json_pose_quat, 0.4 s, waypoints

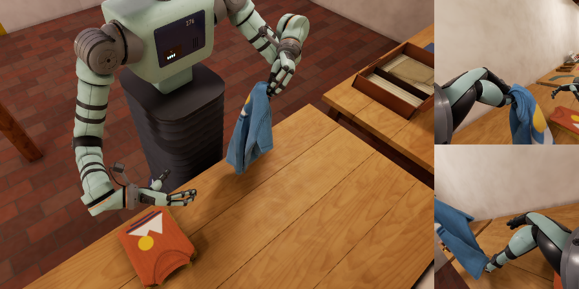R 389 -264 1045, -13 95 -27, 99 13 -1, 81, tips 13 -10 103, 18 89 104, 3 90 105. L 414 35 1217, 3 -72 -69, -83 36 -42, 0, tips 14 -30 106, 18 -42 106, 4 -42 106. Base. Camera 755 -451 1713, -47 41 -78, 66 75 0
{"right": {"position": [0.389, -0.264, 1.045], "rotation": [0.457, -0.529, -0.596, -0.394], "gripper": 0.081, "thumb": [0.013, -0.010, 0.103], "index": [0.018, 0.089, 0.104], "middle": [0.003, 0.090, 0.105]}, "left": {"position": [0.414, 0.035, 1.217], "rotation": [0.171, 0.440, -0.808, 0.352], "gripper": 0.000, "thumb": [0.014, -0.030, 0.106], "index": [0.018, -0.042, 0.106], "middle": [0.004, -0.042, 0.106]}, "base": [0.000, 0.000, 0.000]}

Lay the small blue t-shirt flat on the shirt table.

{"right": {"position": [0.399, -0.250, 1.052], "rotation": [0.474, -0.512, -0.601, -0.390]}, "left": {"position": [0.411, 0.036, 1.212], "rotation": [0.151, 0.335, -0.876, 0.312], "thumb": [0.018, -0.066, 0.086], "index": [0.014, -0.019, 0.093], "middle": [0.004, -0.030, 0.099]}}
